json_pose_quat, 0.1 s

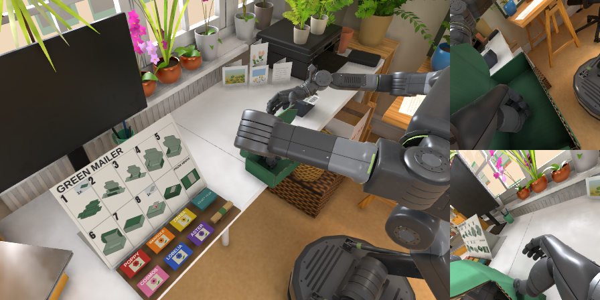R 534 -103 880, -16 90 -40, 98 11 -14, 55, tips 14 13 124, 21 82 126, 4 83 125, -12 83 122, -27 85 109. L 451 46 749, 0 6 -100, 0 100 6, 0, tips 14 -55 117, 21 -48 122, 4 -52 122, -13 -59 121, -28 -61 109. Base. Camera 52 760 1609, 48 -54 -69, -76 -65 -2
{"right": {"position": [0.534, -0.103, 0.880], "rotation": [0.445, -0.585, -0.600, -0.317], "gripper": 0.055, "thumb": [0.014, 0.013, 0.124], "index": [0.021, 0.082, 0.126], "middle": [0.004, 0.083, 0.125], "ring": [-0.012, 0.083, 0.122], "little": [-0.027, 0.085, 0.109]}, "left": {"position": [0.451, 0.046, 0.749], "rotation": [0.000, 0.001, 0.999, 0.032], "gripper": 0.000, "thumb": [0.014, -0.055, 0.117], "index": [0.021, -0.048, 0.122], "middle": [0.004, -0.052, 0.122], "ring": [-0.013, -0.059, 0.121], "little": [-0.028, -0.061, 0.109]}, "base": [0.000, 0.000, 0.000]}

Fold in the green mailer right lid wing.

{"right": {"position": [0.533, -0.090, 0.881], "rotation": [0.451, -0.574, -0.609, -0.309], "gripper": 0.038, "thumb": [0.015, 0.028, 0.122], "index": [0.021, 0.075, 0.125], "middle": [0.004, 0.079, 0.124], "ring": [-0.012, 0.081, 0.121], "little": [-0.028, 0.083, 0.109]}, "left": {"position": [0.452, 0.048, 0.742], "rotation": [-0.001, -0.001, 0.999, 0.034], "gripper": 0.008, "thumb": [0.015, -0.035, 0.125], "index": [0.022, -0.058, 0.125], "middle": [0.003, -0.058, 0.126], "ring": [-0.012, -0.060, 0.122], "little": [-0.028, -0.060, 0.109]}}
